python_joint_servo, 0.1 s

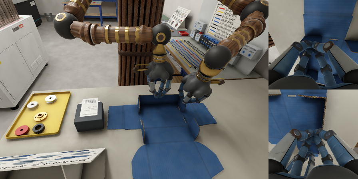R joints 32 58 -95 107 52 -87 -59, 600 15 112, 13 10 -99, -70 71 -2, 5, tips 0 -12 180, 12 0 181, 0 13 180, -13 0 180. L joints 39 71 -103 90 81 -85 -80, 628 165 85, -22 0 -97, 69 71 -15, 0, tips 0 6 178, 10 -3 180, 0 -11 180, -9 -1 179. Torso joints 500. Base. Camera 1075 -183 549, -76 12 -64, 11 99 6
right.servo_j([0.557, 1.011, -1.658, 1.872, 0.906, -1.522, -1.038])
right.gripper.move(0.005)
right.move_thumb(0.000, -0.012, 0.180)
right.move_index(0.012, 0.000, 0.181)
right.move_middle(0.000, 0.013, 0.180)
right.move_ring(-0.013, 0.000, 0.180)
left.servo_j([0.679, 1.237, -1.801, 1.578, 1.411, -1.488, -1.403])
left.gripper.move(0.000)
left.move_thumb(0.000, 0.006, 0.178)
left.move_index(0.010, -0.003, 0.180)
left.move_middle(0.000, -0.011, 0.180)
left.move_ring(-0.009, -0.001, 0.179)
torso.move(0.500)
base.move(0.000, 0.000, 0.000)

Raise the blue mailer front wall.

right.servo_j([0.582, 0.995, -1.701, 1.943, 0.851, -1.536, -0.984])
right.gripper.move(0.000)
right.move_thumb(0.000, -0.007, 0.179)
right.move_index(0.005, 0.000, 0.179)
right.move_middle(0.000, 0.007, 0.178)
right.move_ring(-0.007, 0.000, 0.178)
left.servo_j([0.679, 1.226, -1.813, 1.572, 1.388, -1.467, -1.403])
left.move_thumb(0.000, -0.016, 0.163)
left.move_index(-0.026, 0.000, 0.153)
left.move_middle(0.000, 0.026, 0.154)
left.move_ring(0.025, 0.000, 0.153)
torso.move(0.499)
